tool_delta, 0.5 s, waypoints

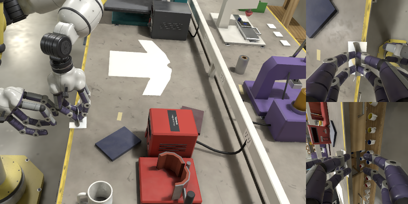R -347 960 944, 81 59 7, -59 81 -5, 46, tips 30 -36 234, 29 35 235, -29 35 235, -29 -35 234. L -232 933 995, 18 98 2, -97 18 -16, 0, tips 29 6 234, 29 -12 236, -29 -10 235, -29 9 234. Camera 1842, 8 64 76, 99 -12 0

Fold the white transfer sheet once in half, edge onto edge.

R501501500499500500499t500500501i500500500m500500500r500500500 L499504497500499503501t500477488i500538479m500537479r500466482
